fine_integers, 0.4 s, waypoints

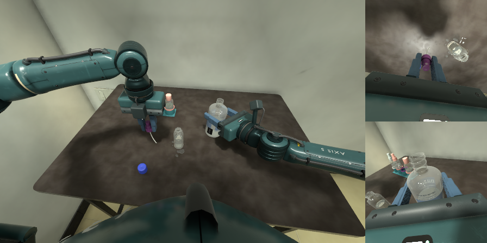R 506 -77 100, 78 60 -17, 61 -79 0, 64. L 405 139 111, 0 0 -100, -1 -100 0, 22. Base. Head 5 45. Camera 110 7 441, 70 6 -71, 9 -100 0
50607,-7663,9966,-20165,-6907,-16949,6400,40469,13879,11121,-31413,109,-18,2234,0,0,0,877,7857

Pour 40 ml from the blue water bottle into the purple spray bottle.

50606,-7626,9670,-20170,-6901,-16947,8800,40488,13883,11114,-31413,109,-10,0,-1,2,1,875,7854
